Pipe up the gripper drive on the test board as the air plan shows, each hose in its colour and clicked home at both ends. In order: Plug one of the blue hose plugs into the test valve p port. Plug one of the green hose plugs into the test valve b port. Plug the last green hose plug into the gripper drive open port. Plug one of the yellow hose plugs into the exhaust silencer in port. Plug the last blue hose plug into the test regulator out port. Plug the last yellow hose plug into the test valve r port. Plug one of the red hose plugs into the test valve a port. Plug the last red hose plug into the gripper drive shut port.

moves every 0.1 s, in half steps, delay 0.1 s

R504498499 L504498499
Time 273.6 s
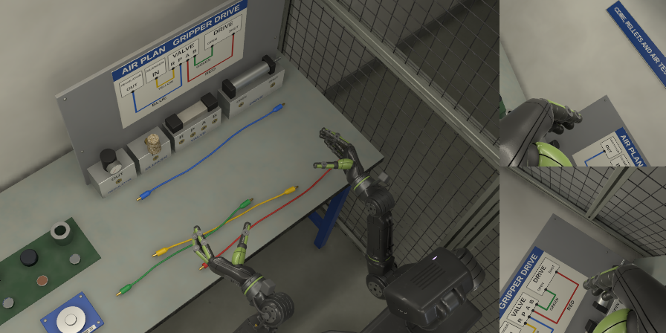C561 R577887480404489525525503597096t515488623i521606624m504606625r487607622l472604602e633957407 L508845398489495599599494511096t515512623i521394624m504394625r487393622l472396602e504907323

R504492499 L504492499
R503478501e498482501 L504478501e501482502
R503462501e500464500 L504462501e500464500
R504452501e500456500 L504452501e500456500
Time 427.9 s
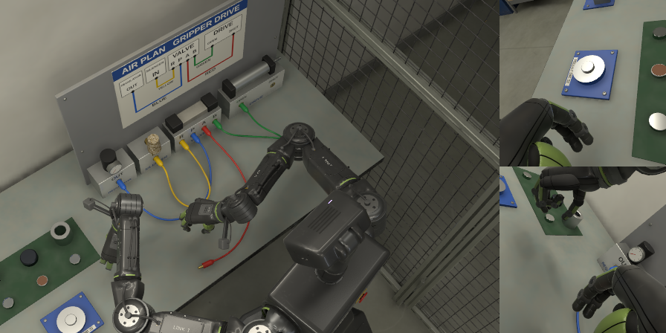C561 R491928433491600503405490528030t515524625i524569625m506570625r490540566l478539559e562894488 L430935416485596525522479595030t515476624i524431626m506430625r490460566l479461559e457888356

R529506475490534501500e478518478
R529510475491534503500e478524474
R529514475491534503500e477526470
R528516477492536503500e476520474
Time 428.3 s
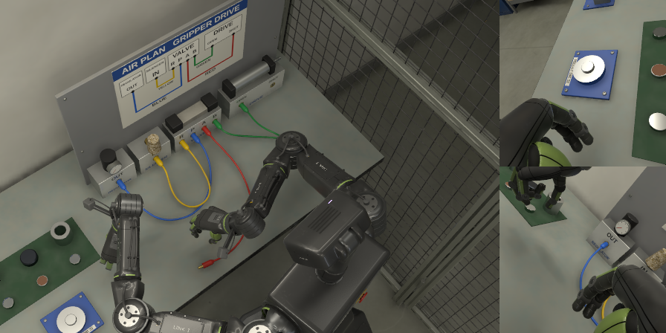C561 R497929428489599498415492553030t515524625i524569625m506570625r490540566l478539559e557899483 L430935416485596525522479595030t515476624i524431626m506430625r490460566l479461559e457888356

R528520477492536503500e474510475
R524524479493534505500e475500477
R521530482495534504500e468478481
R518534485495536504500e460456482
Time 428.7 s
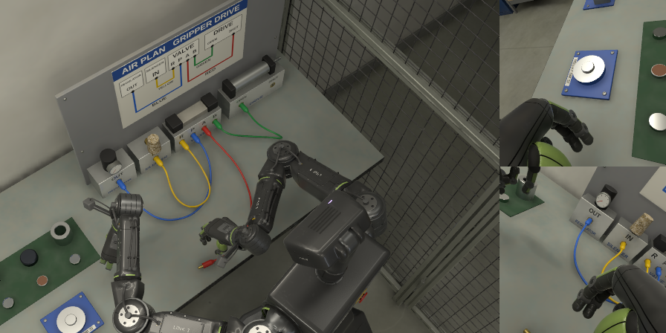C561 R502934423485599495433493574030t515524625i524569625m506570625r490540566l478539559e552901477 L430935416485596525522479595030t515476624i524431626m506430625r490460566l479461559e457888356

R519538487495534504500e460454478
R519542487497526503500e473480478
R517542488499518503500e484506478
R512526492e492506488
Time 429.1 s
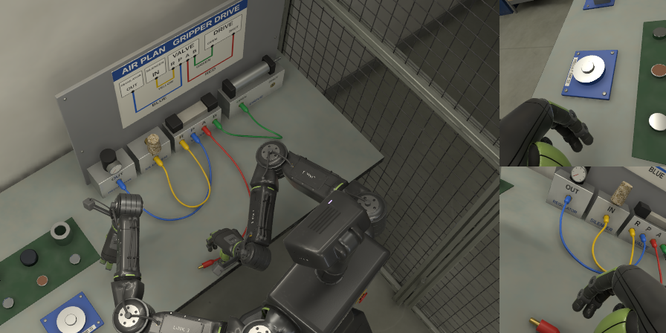C561 R506943419480598496452494588030t515524625i524569625m506570625r490540566l478539559e544894472 L430935416485596525522479595030t515476624i524431626m506430625r490460566l479461559e457888356

hold
hold
hold
R495508504
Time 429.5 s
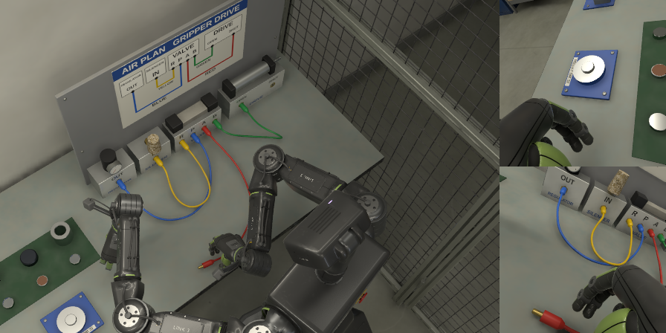C561 R507946418480598497455494589030t515524625i524569625m506570625r490540566l478539559e543895470 L430935416485596525522479595030t515476624i524431626m506430625r490460566l479461559e457888356

R488520508
R482534510
R480540509
R487538505500498500500
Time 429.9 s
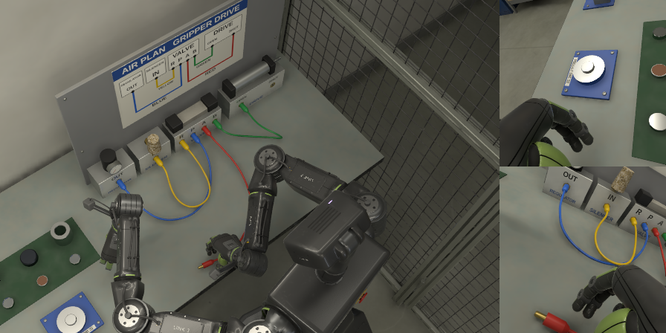C561 R504951420480598497455494589030t515524625i524569625m506570625r490540566l478539559e544896471 L430935416485596525522479595030t515476624i524431626m506430625r490460566l479461559e457888356

R496530499
R499524498
R502520499e499502498
R502512499
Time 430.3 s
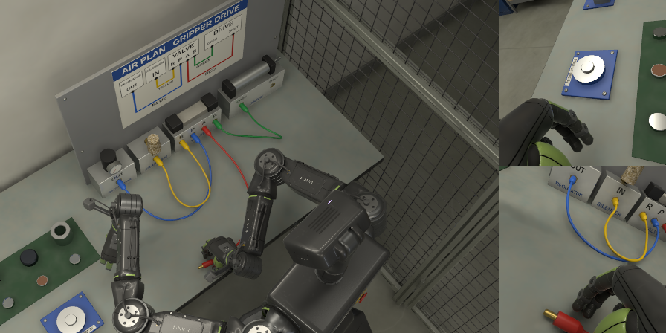C561 R501959420481598497455494589030t515524625i524569625m506570625r490540566l478539559e545900470 L430935416485596525522479595030t515476624i524431626m506430625r490460566l479461559e457888356

hold
R503506501
R503506501500500500500
Rt500505500i500494500m500494500
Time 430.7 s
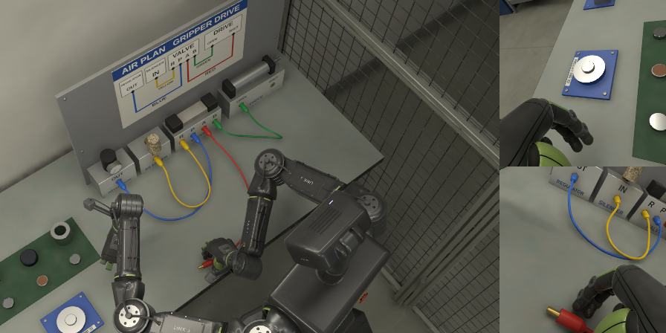C561 R501959420480598496455494589029t515525624i524569625m506570625r490540566l478539559e544899470 L430935416485596525522479595030t515476624i524431626m506430625r490460566l479461559e457888356

R501502504500498500500t501503500i500497500m500498500
R501498504t501509499i499496499m500496499r500500498l500500499
Rt502516496i499493498m500493497r500500497l501500497
R503498501t501517495i499492498m499492497
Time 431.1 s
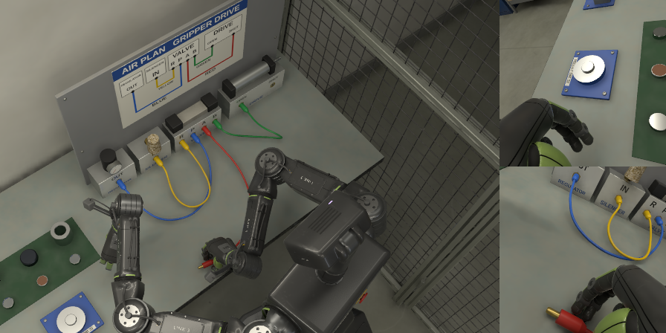C561 R501959420481598495454495588022t515528624i524565625m506566625r490540566l478539559e545899470 L430935416485596525522479595030t515476624i524431626m506430625r490460566l479461559e457888356

R502500499t501512496r500500497l501501497
Rt500504499m500498500r500500497l501501497
Rm500498500
Rt501506499m500497500r500500497l500500498
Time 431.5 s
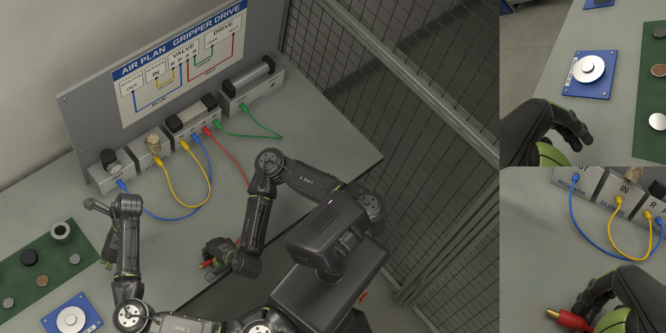C561 R501960420480598496454495588011t515537622i523562625m506562623r490540562l479540556e545899470 L430935416485596525522479595030t515476624i524431626m506430625r490460566l479461559e457888356

Rt501508498i499494499m500496499l500500498
Rt501510496i499493498m500495498r500501497l500500498
R503498501l500501498
R503494501t502512496i499492498m500494498
